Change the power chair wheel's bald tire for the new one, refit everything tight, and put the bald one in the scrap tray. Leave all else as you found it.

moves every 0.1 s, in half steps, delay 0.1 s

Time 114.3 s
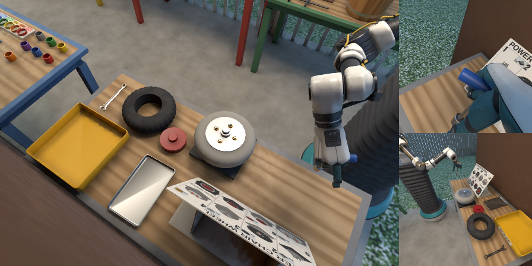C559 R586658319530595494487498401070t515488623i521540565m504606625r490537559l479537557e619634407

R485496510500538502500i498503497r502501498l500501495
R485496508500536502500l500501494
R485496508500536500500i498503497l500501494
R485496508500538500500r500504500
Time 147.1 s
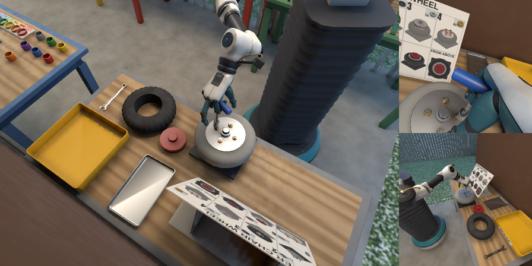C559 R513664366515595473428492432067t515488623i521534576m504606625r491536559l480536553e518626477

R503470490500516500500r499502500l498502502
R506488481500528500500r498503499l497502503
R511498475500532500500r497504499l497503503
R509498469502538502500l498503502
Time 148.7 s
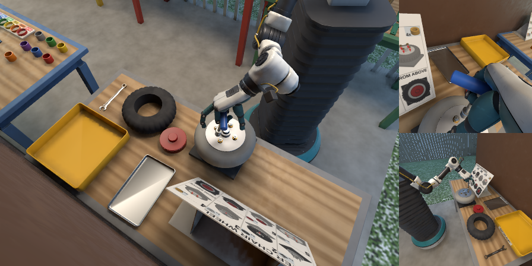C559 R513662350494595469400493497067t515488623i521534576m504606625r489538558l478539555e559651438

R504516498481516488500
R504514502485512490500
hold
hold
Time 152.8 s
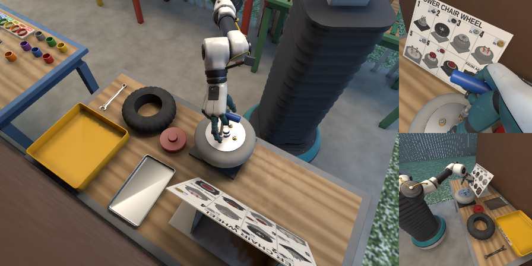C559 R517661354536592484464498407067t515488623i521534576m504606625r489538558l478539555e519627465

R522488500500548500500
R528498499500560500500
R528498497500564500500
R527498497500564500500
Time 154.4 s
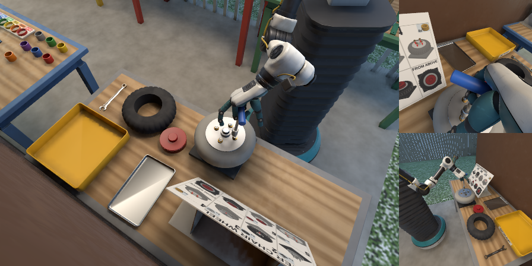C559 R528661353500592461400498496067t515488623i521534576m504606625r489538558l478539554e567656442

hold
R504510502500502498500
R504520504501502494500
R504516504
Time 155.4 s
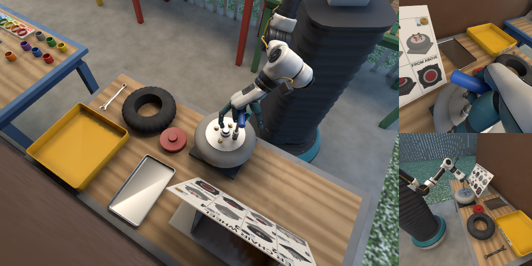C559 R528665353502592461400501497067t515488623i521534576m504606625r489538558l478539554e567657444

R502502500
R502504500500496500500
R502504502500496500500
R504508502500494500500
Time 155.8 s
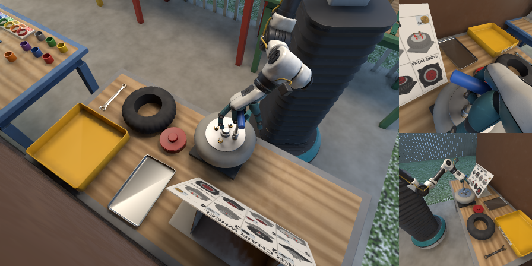C559 R528666353503592461400501495067t515488623i521534576m504606625r489538558l478539554e566657445

R502510500500494500500
R502510500
hold
hold
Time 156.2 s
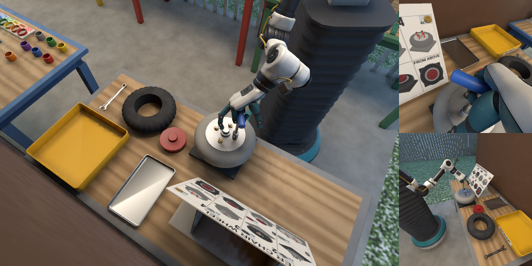C559 R528666353504592461400500492067t515488623i521534575m504606625r489538558l478539554e565657446

R504496498500502500500
R504482498500506500500
R502468498
R504462500
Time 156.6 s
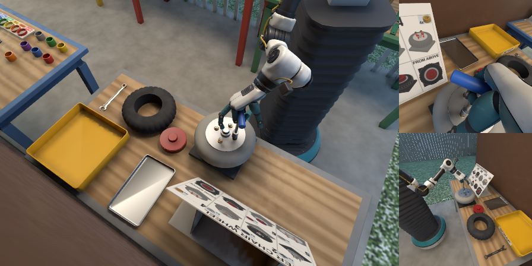C559 R528663353503592462400501494067t515488623i521534576m504606625r489538558l478539554e566656443

R504474502
hold
hold
R502496502
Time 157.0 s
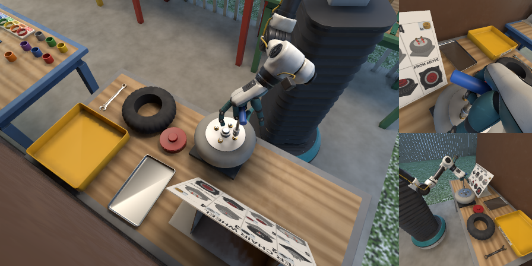C559 R528661353503592461400501494067t515488623i521534576m504606625r489538558l478539554e566656442

R502498502500504500500
R502508502500514500500
R504518502500524500500
R506512501500518500500
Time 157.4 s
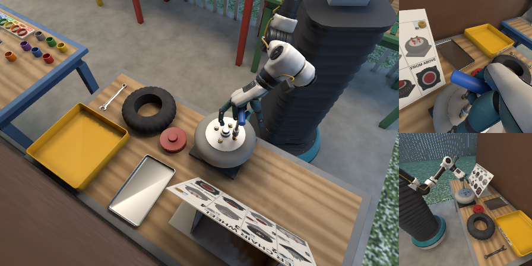C559 R528663353499592461400501504067t515488623i521534576m504606625r489538558l478539554e569656441

R504500500
hold
hold
R502496502
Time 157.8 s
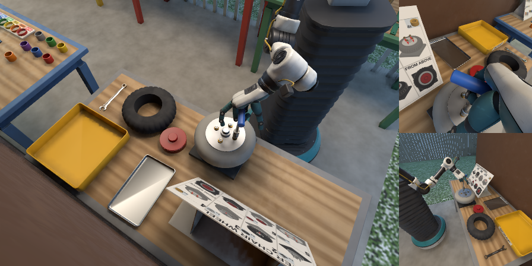C559 R528664353498592461400501507067t515488623i521534576m504606625r489538558l478539554e569656441

hold
R502500502
R500504502
R500504502
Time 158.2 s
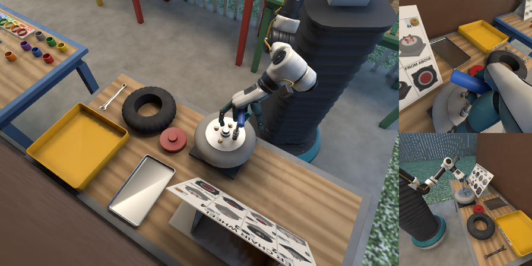C559 R528665353498592461400501507067t515488623i521534576m504606625r489538558l478539554e569656441

R500502502
R502504504500496500500
R502504504
R504504502500494500500
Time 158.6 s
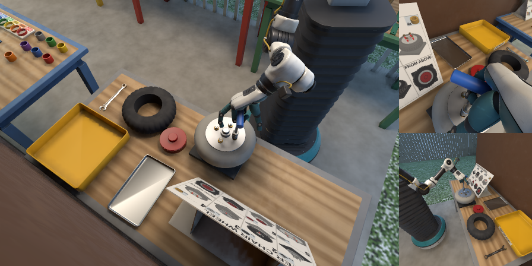C559 R527666353499592461400501505067t515488623i521534576m504606625r489538558l478539554e568656442

R504508500500494500500
R504508500
hold
hold
R502494498500502498500
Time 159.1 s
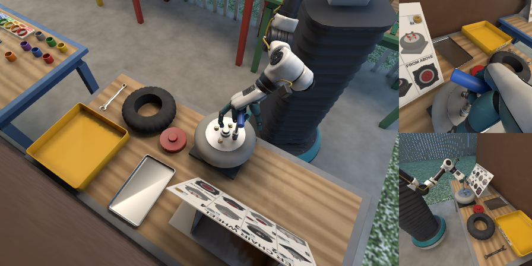C559 R528666354500592461400501502067t515488623i521534575m504606625r489538558l478539554e568657443

R502480496500506498500
R502466498
R504462502498502502500
R504472502
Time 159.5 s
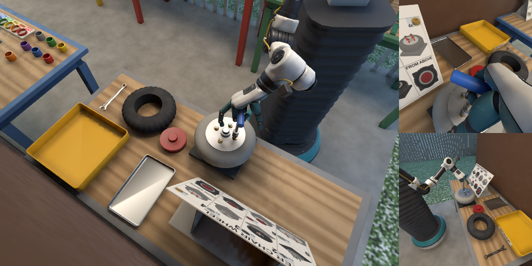C559 R528662353499592461400501505067t515488623i521534576m504606625r489538558l478539554e568656440

hold
hold
hold
R500510502500508500500
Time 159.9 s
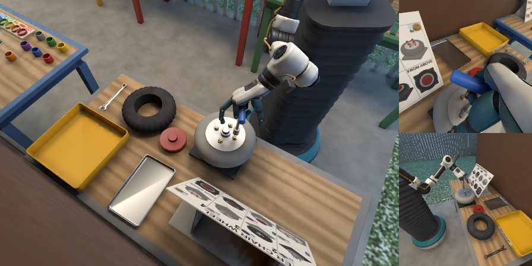C559 R528660353499592461400501505067t515488623i521534576m504606625r489538558l478539554e568655440

R498520502500516500500
R500514502
R502502500500504500500
R502498502
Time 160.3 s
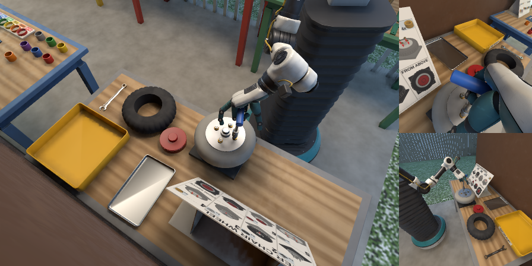C559 R527664353496592461401501512067t515488623i521534576m504606625r489538558l478539554e570655439

hold
hold
hold
R504500502
R504504502500500498500
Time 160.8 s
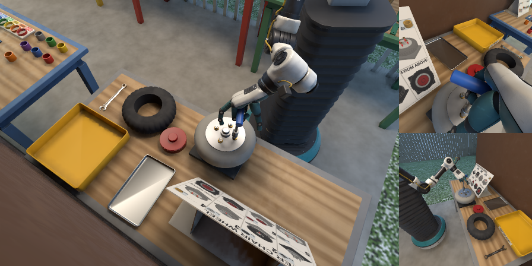C559 R527664353496592461401501513067t515488623i521534576m504606625r489538558l478539554e570656439

R504506502
R504504502500498500500
R504504502500496500500
R502504502500496500500
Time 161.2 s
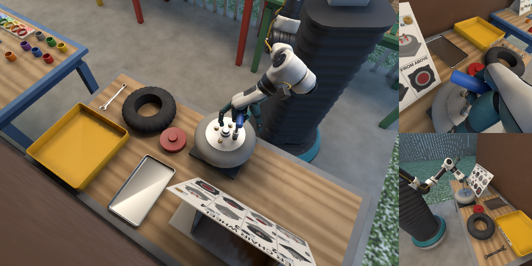C559 R527666353498592461401502511067t515488623i521534576m504606625r489538558l478539554e570656440

R502504502500494500500
R504508502500494500500
R502508500500496500500
hold
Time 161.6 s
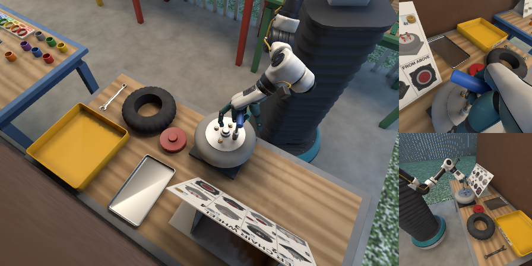C559 R527666354498592461400502508067t515488623i521534575m504606625r489538558l478539554e569656442

hold
hold
R504490498500504500500
R504476498500508500500
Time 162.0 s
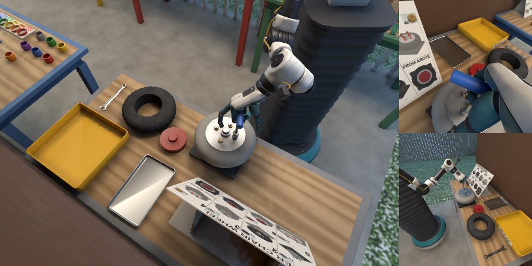C559 R527667353499592462400502508067t515488623i521534575m504606625r489538558l478539555e569656441

R502464498
R504454502
R505470509
hold
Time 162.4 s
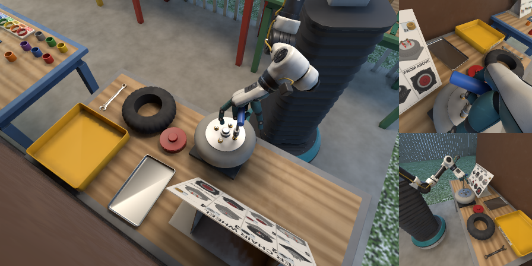C559 R528660353497592461401502511067t515488623i521534576m504606625r489538558l478539555e569655438

hold
hold
R502496500
hold
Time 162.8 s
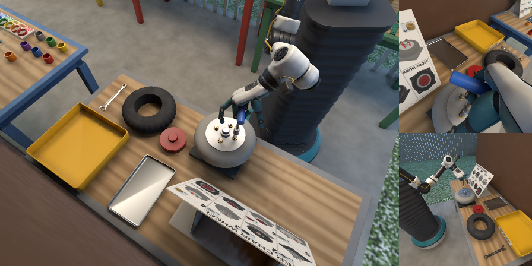C559 R527661353497592461401502511067t515488623i521534576m504606625r489538558l478539555e569655438

R502502502500502500500
R500516502498506502500
R498520504498508502500
hold
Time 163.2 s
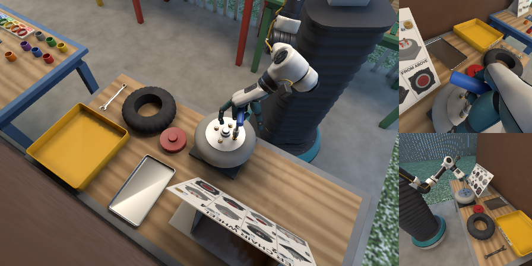C559 R527664353496592461401502515067t515488623i521534576m504606625r489538558l478539555e570655439

hold
hold
R502498500
R502502498
R504504498500498500500
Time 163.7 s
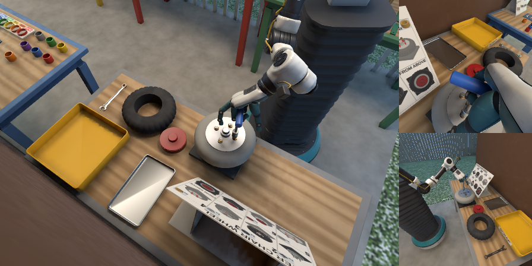C559 R527665353495592461401501515067t515488623i521534576m504606625r489538558l478539555e570656439

R504504500
R504504502500496500500
R504504502500496500500
R504508502500494500500
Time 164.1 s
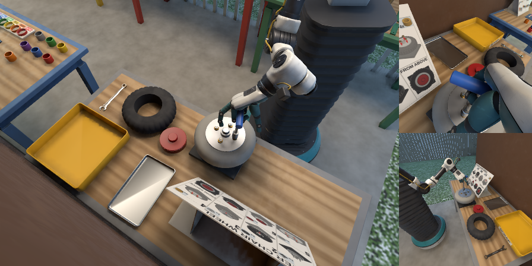C559 R527666353496592461401501513067t515488623i521534576m504606625r489538558l478539554e570656440

R504510500500494500500
hold
hold
R502498498498502498500
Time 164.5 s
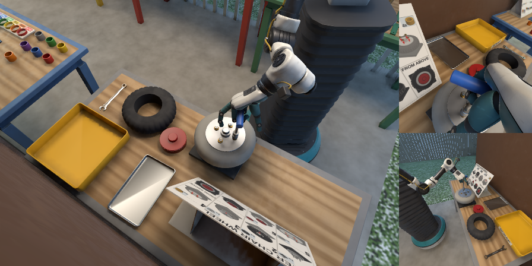C559 R527666353497592461401501510067t515488623i521534575m504606625r489538558l478539554e569656441

R502484496498506498500
R502472496
R504464498
R504474502
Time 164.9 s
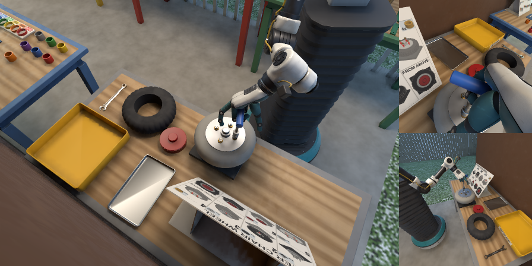C559 R527662352497592460401502513067t515488623i521534576m504606625r489538558l478539554e570655438

R504486502
hold
hold
R502508504500490502500
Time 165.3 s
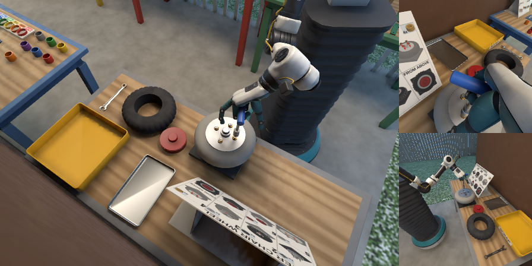C559 R527661352497592460401502512067t515488623i521534576m504606625r489538558l478539554e570655438

R503518506502480502500
R503512508500482500500
hold
R504496502
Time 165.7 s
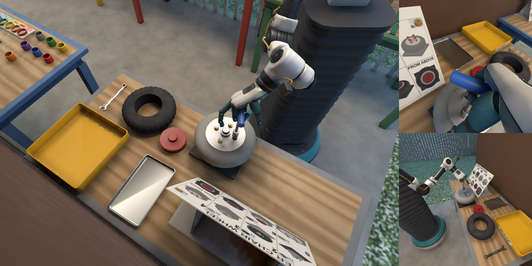C559 R527664353501592460400502502067t515488623i521534576m504606625r489538558l478539554e567656443

R504496500
hold
hold
R500500502
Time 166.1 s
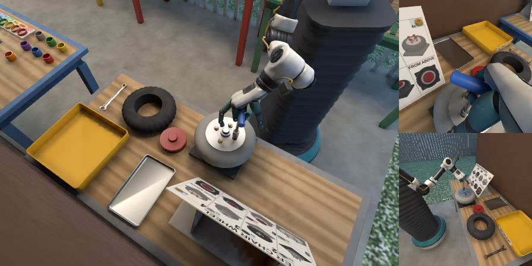C559 R528664353501592460400502502067t515488623i521534576m504606625r489538558l478539554e567656442

R498502502
R498504504502498500500
R502502502
R504502502500496500500
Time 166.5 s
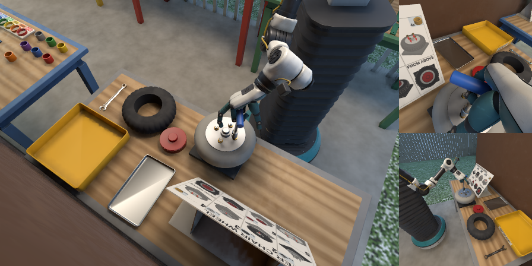C559 R527665353501592461400502501067t515488623i521534576m504606625r489538558l478539554e567656443

R504502502
R504504504500494500500
R504506502500494500500
R502508500500496500500
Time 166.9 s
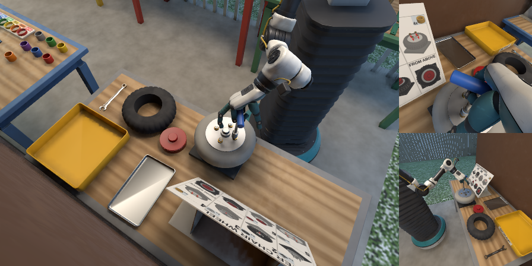C559 R527666354502592460400501497067t515488623i521534576m504606625r489538558l478539554e566657445

R502506500
hold
hold
R504500498502502500500
R506496497504504500500
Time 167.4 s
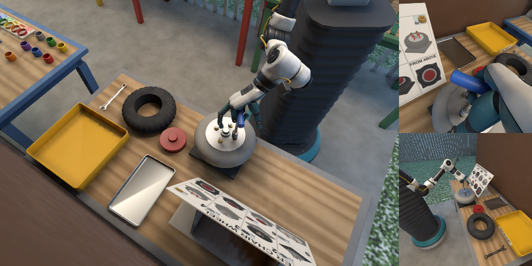C559 R527666354502592461400501497067t515488623i521534575m504606625r489538558l478539554e566657444

R506492497502506500500
R504490498500508500500
hold
R502492502500502502500
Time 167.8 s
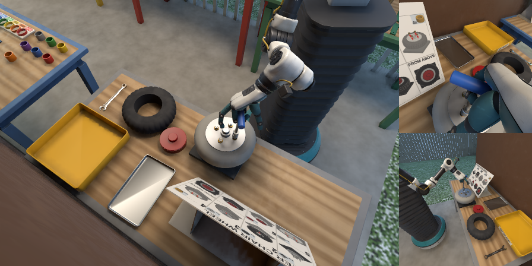C559 R528665353501593462400501502067t515488623i521534576m504606625r489538558l478539554e568656442

R502496502
R504498502
R504500502500498500500
R502500502
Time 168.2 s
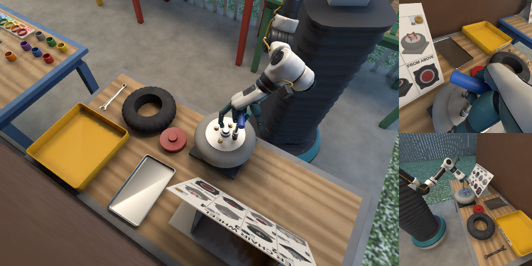C559 R528666353500593462400501502067t515488623i521534576m504606625r489538558l478539554e568656442

R502500502500498500500
R502502502500496500500
R502502502500494500500
R500502504500494500500
